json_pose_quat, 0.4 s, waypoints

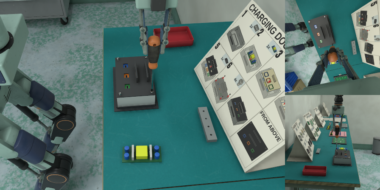R 516 -118 236, -1 -2 -100, 100 0 -1, 31. Base. Camera 435 -707 687, 6 67 -74, 100 -8 0
{"arm": {"position": [0.516, -0.118, 0.236], "rotation": [0.004, 0.708, 0.706, -0.009], "gripper": 0.031}, "base": [0.000, 0.000, 0.000]}

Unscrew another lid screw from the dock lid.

{"arm": {"position": [0.515, -0.119, 0.238], "rotation": [0.002, 0.461, 0.887, -0.005], "gripper": 0.000}}
